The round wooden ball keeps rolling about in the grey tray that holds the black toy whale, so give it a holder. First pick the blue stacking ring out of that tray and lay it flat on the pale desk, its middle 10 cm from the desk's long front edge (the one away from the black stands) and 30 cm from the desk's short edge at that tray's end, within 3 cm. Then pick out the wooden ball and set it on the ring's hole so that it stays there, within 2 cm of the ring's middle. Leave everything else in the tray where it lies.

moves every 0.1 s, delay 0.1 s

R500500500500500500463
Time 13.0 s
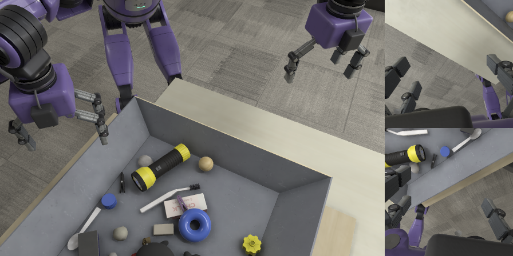C552 R436624336500600500405500470128e366598367 L571617379500600500405500470128e595592451

R508503497500501500500e506498496
R521509492500502501500e516494490
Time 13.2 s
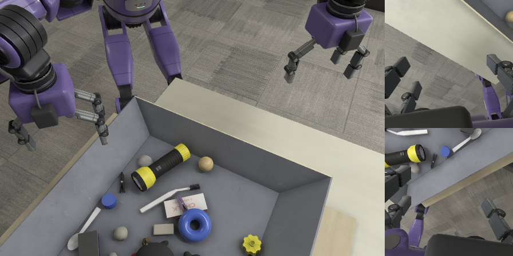C552 R437624336500600500405500470128e366598367 L571617379500600500405500470128e595592451

R533514487501504502500e525490485
R542517484501506501500e531488483
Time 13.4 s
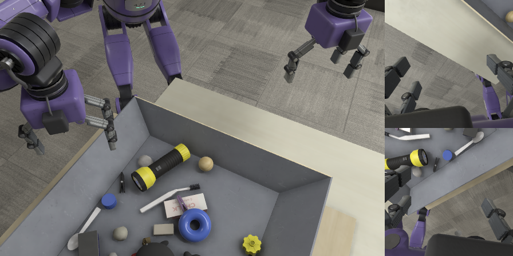C552 R442626334499600501404499472127e370597365 L571617379500600500405500470128e595592451

R546519483501507501500e537487482
R547520482500508502500e542493483
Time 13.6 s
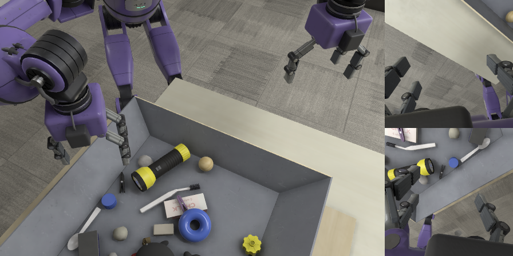C552 R454632330497600503402497479091e382593359 L571617379500600500405500470128e595592451

R547519482500509502500e547505484
R547519482501509502500e552513486
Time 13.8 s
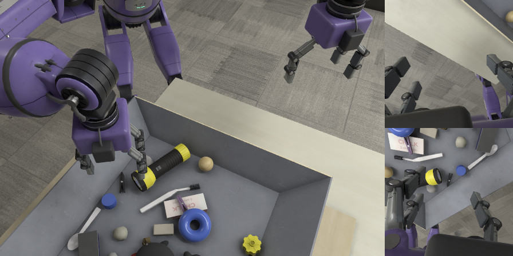C552 R462635327495600503401496484091e387593357 L571617379500600500405500470128e595592451

R547521482501509502500e554518490
R548520482500509502500e557521494
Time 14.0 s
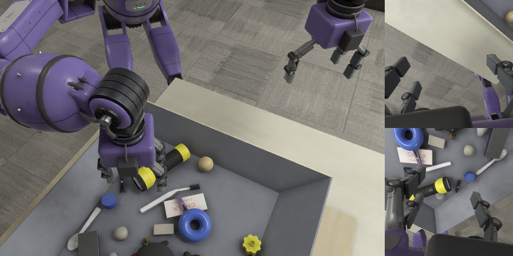C552 R475640322493600506401493492091e405598353 L571617379500600500405500470128e595592451

R547521483500509502500e558523499
R546524483500509502500e560520503
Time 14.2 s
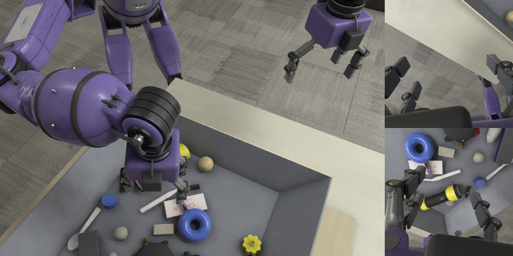C552 R485644318491599507400491499091e418602352 L571617379500600500405500470128e595592451

R542528484500508502500e556516507
R537532487500507501500e551516511
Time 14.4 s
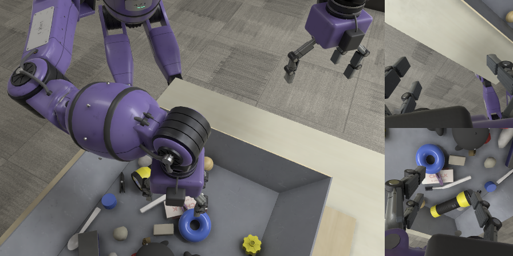C552 R493649315490599509401490504091e425604353 L571617379500600500405500470128e595592451

R527534491499505501500e538517511
R515532496499503501500
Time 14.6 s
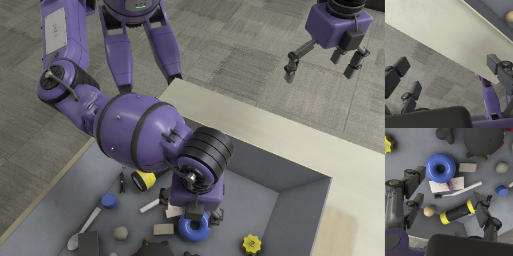C552 R500656313490599510401489509091e437607355 L571617379500600500405500470128e595592451

R506523498
R502510499
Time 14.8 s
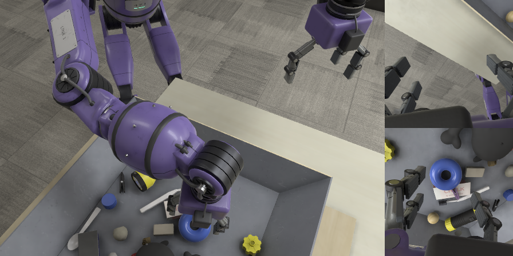C552 R502662312488599510401487511091e443610357 L571617379500600500405500470128e595592451

hold
hold
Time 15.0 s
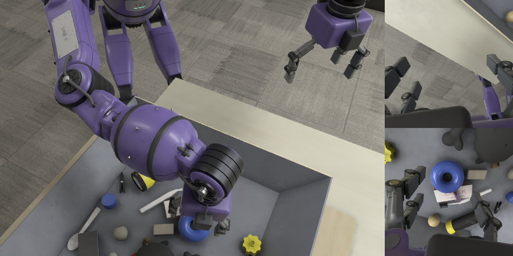C552 R503663312489599509401488511091e443611358 L571617379500600500405500470128e595592451

hold
hold
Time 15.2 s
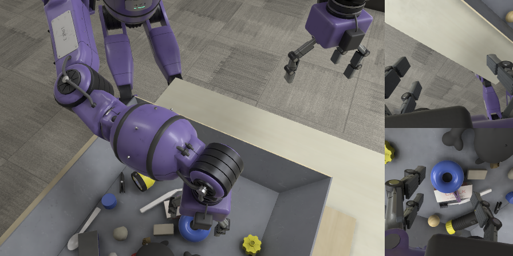C552 R503663312489599509401488511091e443611358 L571617379500600500405500470128e595592451

R499513501
R498526501
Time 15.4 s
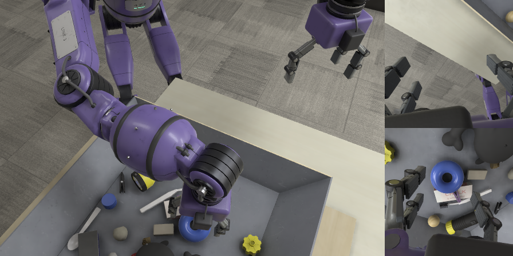C552 R503664312489599509401488511091e443611358 L571617379500600500405500470128e595592451

R498530501
R499524501
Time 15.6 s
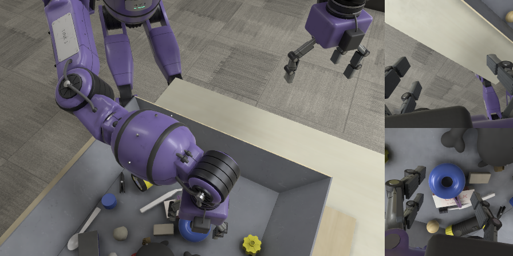C552 R502672312489599509401488511091e443616358 L571617379500600500405500470128e595592451

R499519501
R499515500
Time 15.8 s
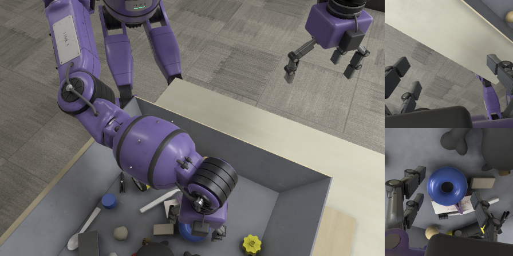C552 R502676313489599509401488511091e442617359 L571617379500600500405500470128e595592451

R500509500
hold
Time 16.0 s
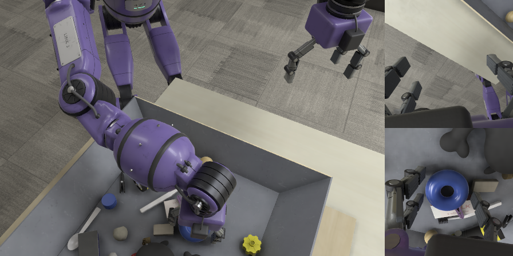C552 R502679313489599510401488511091e443619359 L571617379500600500405500470128e595592451

hold
hold
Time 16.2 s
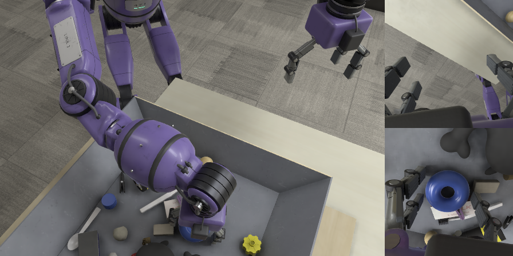C552 R502679313489599509401488511091e443619359 L571617379500600500405500470128e595592451

R500500500500500500471
hold
hold
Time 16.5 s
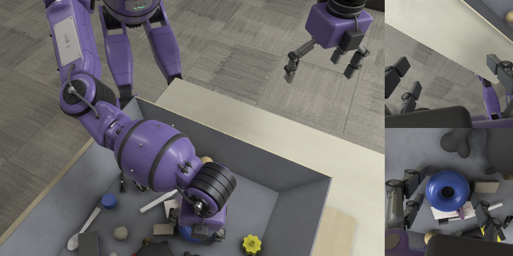C552 R502679313489599509401488511091e443619359 L571617379500600500405500470128e595592451

hold
hold
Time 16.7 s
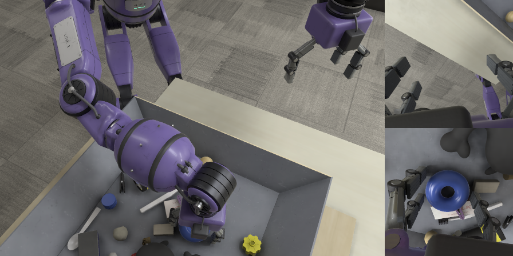C552 R502679313489599509401488511074e443619359 L571617379500600500405500470128e595592451

hold
R500498500
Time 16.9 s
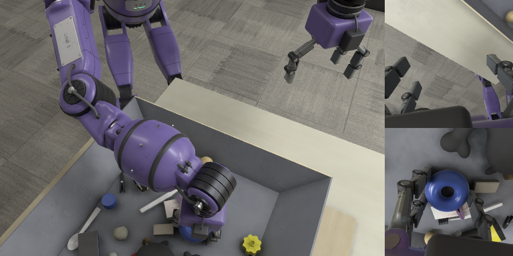C552 R502679313489599509401488511073e443619359 L571617379500600500405500470128e595592451

R500490500
R500481500
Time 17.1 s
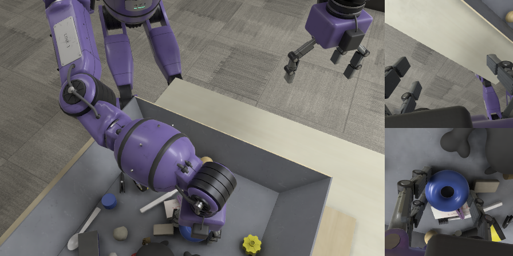C552 R502678313489599509401488511073e443619359 L571617379500600500405500470128e595592451

R500470502
R501463504
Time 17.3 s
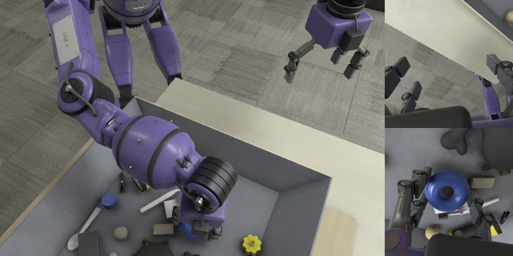C552 R502673313489599509401488511073e442617359 L571617379500600500405500470128e595592451

R503460507
R505463509e498479496
